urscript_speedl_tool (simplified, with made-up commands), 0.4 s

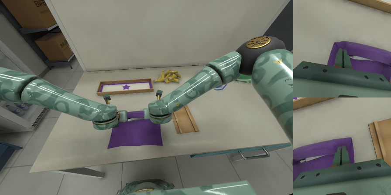R 39 467 288, -4 88 48, 100 -1 10, 2. L -148 467 269, -6 87 48, 99 1 11, 2. Base. Head -6 49. Camera 1308, 0 75 66, 100 0 0

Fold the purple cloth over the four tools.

right: speedl(in_tool([-0.016, 0.001, -0.008, -0.01, -0.03, 0.01]), a=5)
right: rq_move(246)
left: speedl(in_tool([-0.019, -0.001, -0.010, -0.01, -0.04, 0.01]), a=5)
left: rq_move(246)
set_base([0.000, 0.000, 0.000])
set_head([0.00, 0.00])
